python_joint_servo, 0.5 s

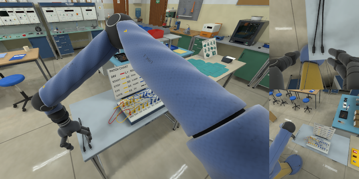R joints 107 -13 -121 99 -59 22 -86, 534 236 73, -15 -15 -98, 28 -95 10, 80, tips 0 -52 177, 15 50 178, -15 51 178. Torso joints 722. Base. Head -13 38. Camera 141 -19 750, 76 -18 -62, -22 -97 0
arm.servo_j([1.866, -0.230, -2.107, 1.730, -1.023, 0.379, -1.499])
arm.gripper.move(0.080)
arm.move_thumb(0.000, -0.052, 0.177)
arm.move_index(0.015, 0.050, 0.178)
arm.move_middle(-0.015, 0.051, 0.178)
torso.move(0.722)
base.move(0.000, 0.000, 0.000)
head.move(-0.225, 0.665)

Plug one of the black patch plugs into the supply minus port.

arm.servo_j([1.828, -0.233, -2.114, 1.719, -1.036, 0.343, -1.508])
arm.move_thumb(0.000, -0.052, 0.176)
arm.move_middle(-0.015, 0.050, 0.178)
